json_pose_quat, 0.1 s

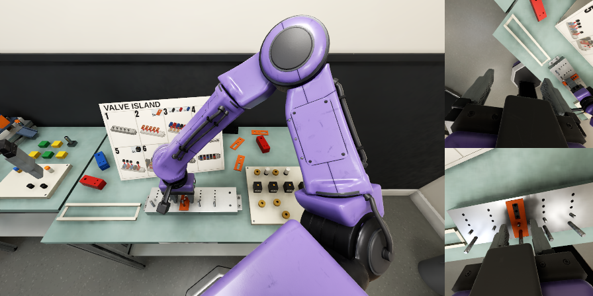R 400 -80 59, 0 0 -100, -56 -83 0, 44. L 514 225 295, 0 0 -100, 0 -100 0, 94. Base. Head -34 49. Camera 116 -44 606, 55 -37 -75, -56 -83 0
{"right": {"position": [0.400, -0.080, 0.059], "rotation": [0.001, 0.956, -0.294, 0.001], "gripper": 0.044}, "left": {"position": [0.514, 0.225, 0.295], "rotation": [0.000, 1.000, 0.000, -0.001], "gripper": 0.094}, "base": [0.000, 0.000, 0.000], "head": [-0.600, 0.849]}

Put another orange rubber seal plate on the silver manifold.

{"right": {"position": [0.398, -0.082, 0.092], "rotation": [0.000, 0.966, -0.258, 0.000]}, "left": {"rotation": [0.000, 1.000, 0.000, 0.000]}, "head": [-0.597, 0.847]}
